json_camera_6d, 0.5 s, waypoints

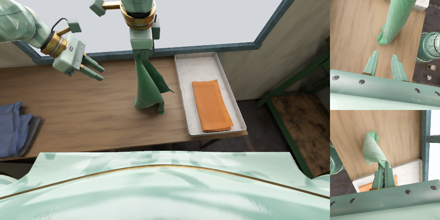R -67 -175 386, -10 20 97, -11 -98 19, 2. L -240 -134 448, 48 33 81, 11 90 -43, 30. Base. Head 0 64. Camera 1384, 0 -44 -90
{"right": {"position": [-0.067, -0.175, 0.386], "rotation": [-0.990, 0.085, -0.117, -0.106, -0.975, 0.194], "gripper": 0.002}, "left": {"position": [-0.240, -0.134, 0.448], "rotation": [0.870, -0.296, -0.395, 0.111, 0.897, -0.428], "gripper": 0.030}, "base": [0.000, 0.000, 0.000], "head": [-0.001, 1.118]}

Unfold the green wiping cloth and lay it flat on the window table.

{"right": {"position": [-0.063, -0.177, 0.382], "rotation": [-0.989, 0.123, 0.087, -0.105, -0.976, 0.191], "gripper": 0.002}, "left": {"position": [-0.306, -0.093, 0.460], "rotation": [0.734, -0.370, -0.570, 0.113, 0.894, -0.434], "gripper": 0.030}, "base": [0.000, 0.000, 0.000], "head": [-0.001, 1.118]}
